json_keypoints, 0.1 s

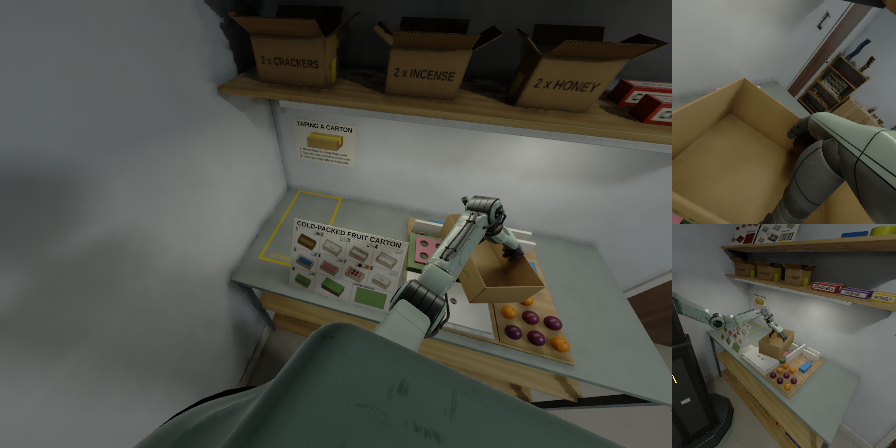R -237 -703 213, 0 0 -100, -92 -39 0, 115, tips 18 -16 144, 27 137 142, 6 129 145, -16 137 139. Base. Head -66 49. Camera 63 -72 882, 27 -60 -75, -91 -41 0
{"arm": {"points": [-236.4, -703.1, 333.4, -174.4, -676.4, 213.3, -298.7, -729.5, 213.4], "thumb": [18.0, -16.2, 144.3], "index": [27.3, 136.7, 142.2], "middle": [6.0, 128.7, 145.1], "ring": [-15.8, 137.2, 138.6]}, "base": [0.0, 0.0, 0.000], "head": [-1.152, 0.851]}

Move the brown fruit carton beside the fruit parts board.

{"arm": {"points": [-237.6, -702.9, 333.7, -175.3, -676.2, 213.8, -299.5, -729.6, 213.6], "thumb": [19.2, -24.7, 141.1], "middle": [5.3, 137.3, 142.7], "ring": [-16.1, 138.0, 138.2]}, "base": [-44.7, 0.0, 0.002]}
